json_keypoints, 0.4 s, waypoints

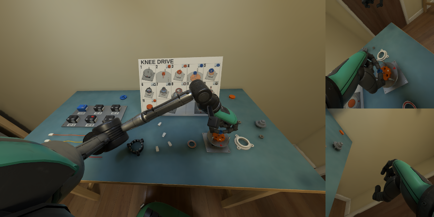R 455 -438 132, 61 -34 -71, 79 23 57, 22, tips 17 21 107, 17 73 108, 6 44 75, -10 40 66, -22 39 59. L 452 -70 72, 2 -3 -100, -32 95 -4, 4, tips 18 -33 106, 18 -59 108, 7 -45 63, -10 -43 56, -22 -42 51. Base. Head 22 36. Camera 136 33 450, 67 30 -68, 37 -93 -5
{"right": {"points": [380.9, -398.1, 217.4, 438.1, -443.0, 119.7, 471.3, -433.5, 143.8], "thumb": [16.6, 21.1, 106.5], "index": [16.5, 72.6, 107.9], "middle": [6.2, 43.7, 74.5], "ring": [-9.9, 40.4, 65.9], "little": [-21.5, 39.3, 59.5]}, "left": {"points": [449.8, -65.8, 191.8, 447.9, -58.4, 71.4, 455.5, -80.8, 72.3], "thumb": [17.7, -33.2, 106.0], "index": [18.4, -59.0, 107.7], "middle": [6.6, -44.7, 62.9], "ring": [-9.8, -42.8, 55.8], "little": [-22.0, -42.1, 50.8]}, "base": [0.0, 0.0, 0.000], "head": [0.384, 0.627]}

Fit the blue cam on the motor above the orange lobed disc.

{"right": {"points": [379.9, -398.5, 216.3, 438.3, -443.4, 119.3, 471.2, -433.5, 143.6], "thumb": [16.3, 20.6, 106.5], "index": [16.4, 72.7, 107.9], "middle": [7.0, 43.7, 74.4], "ring": [-10.0, 39.9, 66.0], "little": [-21.3, 39.3, 59.6]}, "left": {"points": [450.0, -65.2, 189.5, 448.7, -59.7, 69.2, 455.4, -79.1, 70.0], "thumb": [18.4, -35.9, 104.6], "index": [19.3, -53.9, 105.4], "middle": [6.6, -44.8, 62.8], "ring": [-9.9, -43.0, 55.8], "little": [-21.7, -42.1, 50.7]}, "base": [0.1, -0.1, 0.000]}
